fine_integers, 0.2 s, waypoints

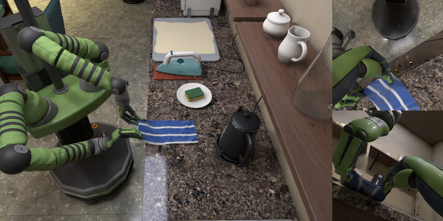R 554 85 37, 65 72 -24, 17 17 97, 0, tips 15 36 146, 23 50 143, 6 48 144. L 480 163 36, 55 47 -69, 47 51 72, 0, tips 14 -36 146, 22 -50 144, 6 -50 143. Camera 1096 -303 991, -45 47 -76, 72 70 1
55431,8531,3692,7999,20258,15964,0,1511,3616,14594,2270,5005,14305,633,4826,14373,48033,16288,3649,9945,24033,9892,0,1442,-3613,14578,2243,-5019,14356,622,-4959,14310

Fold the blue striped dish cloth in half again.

54925,8045,4540,8527,21412,14867,58,1623,5125,14455,2109,4224,13985,604,4278,14138,47632,15870,4785,10074,24484,9158,0,1572,-5048,14416,2075,-4120,13964,609,-4656,14187
